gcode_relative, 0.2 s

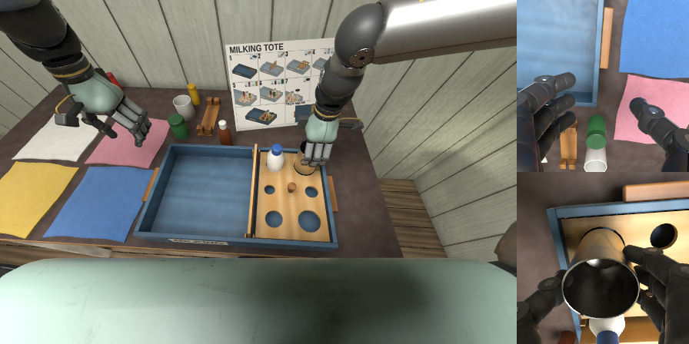R 458 -155 937, 0 0 -100, -100 5 0, 59, tips 0 -41 145, 23 28 147, 0 36 146, -23 29 147. L 440 326 1035, -1 2 -100, 5 100 2, 56, tips 0 37 145, 23 -35 147, 0 -36 147, -23 -35 147. Base. Head 0 58. Camera 123 1 1367, 53 0 -85, 0 -100 0

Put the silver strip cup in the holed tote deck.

T1 G91 G1 X0.4 Y0.1 Z-7.2 A0.0 B0.0 C0.0 S44.5
T2 G91 G1 X0.0 Y0.0 Z0.0 A0.0 B0.0 C0.0 S56.2
